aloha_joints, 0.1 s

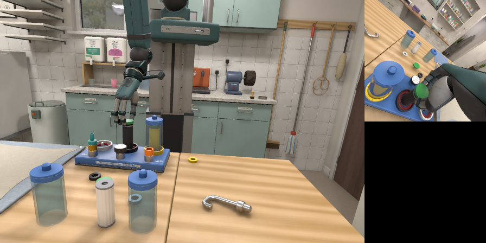R joints 25 68 124 -49 0, 433 -154 134, -1 0 -100, 91 -41 0, 35, tips 15 22 124, 21 73 125, 4 72 124. Torso joints 980. Base. Camera 1137 -35 325, -96 9 -26, 8 100 5
[0.428, 1.184, 2.169, -0.853, -0.007, 0.36, 0.015, 0.022, 0.124, 0.021, 0.073, 0.125, 0.004, 0.072, 0.124, 0.980, 0.000, 0.000, 0.000]

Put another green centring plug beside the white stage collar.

[0.423, 1.127, 2.199, -0.826, -0.003, 0.21, 0.016, 0.031, 0.122, 0.020, 0.064, 0.123, 0.004, 0.070, 0.124, 0.980, 0.000, 0.000, 0.000]
